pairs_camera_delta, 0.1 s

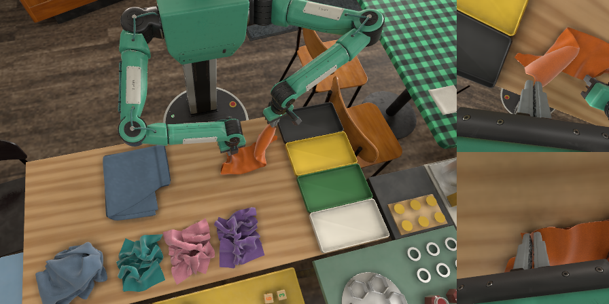R 10 2 1398, -4 41 91, 95 -27 16, 4. L 188 -118 1289, -4 41 91, -87 43 -23, 2. Base. Camera 1293, 3 -41 -91

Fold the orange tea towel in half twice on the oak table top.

R: position x=+0 y=+0 z=+1 rotation rx=+0.0 ry=+0.0 rz=+0.0 grip=+30 | L: position x=+0 y=+0 z=+0 grip=+1 | base forward=+0 left=+0 turn_left=+0.0
